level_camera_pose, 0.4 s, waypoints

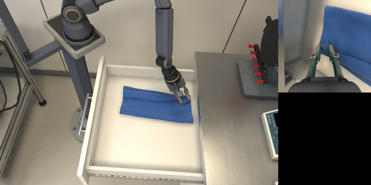R 219 925 590, 47 86 -18, -87 41 -28, 23. Camera 1725, 2 83 55, 100 -2 0
R555731398547586482413541472023

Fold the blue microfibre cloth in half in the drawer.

R553729398547586482413541472024
